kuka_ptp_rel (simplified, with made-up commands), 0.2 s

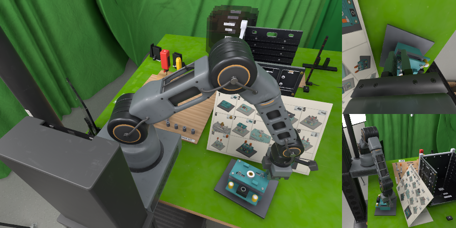R joints 73 50 100 0 30 0, 198 -442 108, 0 0 -100, -96 -29 0, 14. Torso joints 592. Base. Camera -291 -300 851, 63 31 -71, 37 -93 -7

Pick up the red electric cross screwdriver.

GRIP(22.8)
